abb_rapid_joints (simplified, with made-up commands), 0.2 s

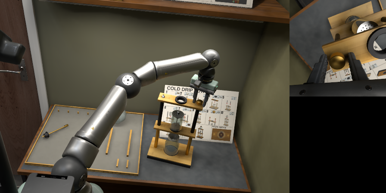R joints 21 63 -79 51 63 99 135, 487 -482 1156, 0 0 -100, 44 90 0, 38. Torso joints 587. Base. Camera -553 -210 1910, 81 -2 -59, 4 -100 8
MoveAbsJ [21.2,63.0,-79.5,50.8,62.5,99.3,134.7], v10, fine, tool0;
g_MoveTo 37.5;
Set_torso [587.4];
Set_base [0.0,0.0,0.0];

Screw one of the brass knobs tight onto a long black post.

MoveAbsJ [21.4,62.2,-77.6,50.6,60.8,98.6,109.5], v40, fine, tool0;
Set_torso [586.5];
Set_base [0.0,0.1,0.0];
